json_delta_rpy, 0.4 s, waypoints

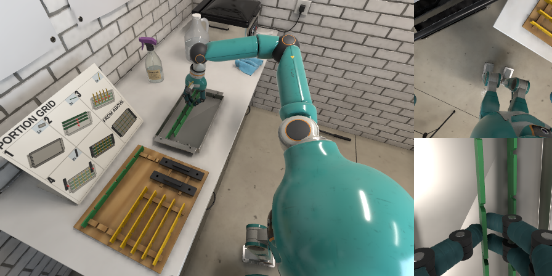R 453 -516 82, 12 2 -99, 96 -25 11, 0, tips 0 -7 145, 12 8 147, -12 8 147. L 367 235 355, 0 0 -100, 19 -98 0, 126, tips 0 75 145, 12 -74 147, -12 -74 147. Base. Camera 332 183 730, 5 -62 -79, -99 -10 2

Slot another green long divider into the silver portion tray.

{"right": {"position": {"x": -2.6, "y": -3.4, "z": -10.5}, "rotation": {"roll": -0.1, "pitch": -0.7, "yaw": 0.0}, "thumb": {"thumb_x": 0.0, "thumb_y": 27.6, "thumb_z": -18.0}, "index": {"index_x": 0.0, "index_y": -22.9, "index_z": -11.9}, "middle": {"middle_x": 0.0, "middle_y": -22.9, "middle_z": -11.9}}, "left": {"position": {"x": -0.1, "y": -0.1, "z": 0.1}}, "base": {"forward": 0.0, "left": -0.1, "turn_left": 0.0}}
